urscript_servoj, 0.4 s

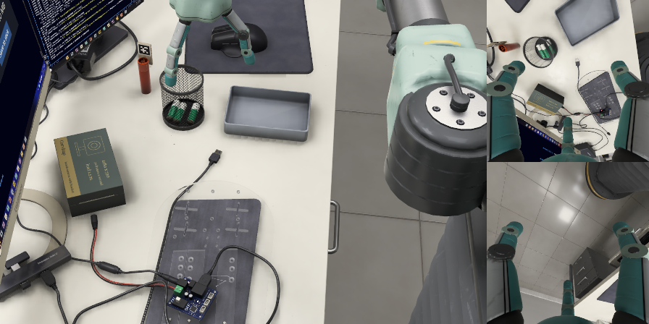R joints 90 40 -82 97 -131 122 105, 518 -217 1038, 0 0 -100, 0 100 0, 142, tips 0 -82 147, 71 41 147, -71 41 147. L joints 89 1 94 82 -57 -103 40, 478 521 960, 1 0 -100, 1 -100 0, 142, tips 0 79 147, 68 -39 147, -68 -39 147. Torso joints 405. Camera -431 359 1708, 67 6 -74, 12 -99 2
servoj([1.5742, 0.7043, -1.4232, 1.6965, -2.2864, 2.1293, 1.8302]) # right
rq_move(0) # right
set_thumb([0.000, -0.082, 0.147]) # right
set_index([0.071, 0.041, 0.147]) # right
set_middle([-0.071, 0.041, 0.147]) # right
servoj([1.5524, 0.0101, 1.6480, 1.4293, -0.9927, -1.7952, 0.7044]) # left
rq_move(1) # left
set_thumb([0.000, 0.079, 0.147]) # left
set_index([0.068, -0.039, 0.147]) # left
set_middle([-0.068, -0.039, 0.147]) # left
set_torso([0.405])

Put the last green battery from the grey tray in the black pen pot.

servoj([1.5740, 0.7040, -1.4231, 1.6954, -2.2865, 2.1289, 1.8298]) # right
servoj([1.5710, -0.0419, 1.6328, 1.5590, -0.9955, -1.8241, 0.6425]) # left
rq_move(0) # left
set_thumb([0.000, 0.082, 0.147]) # left
set_index([0.070, -0.041, 0.146]) # left
set_middle([-0.070, -0.041, 0.146]) # left
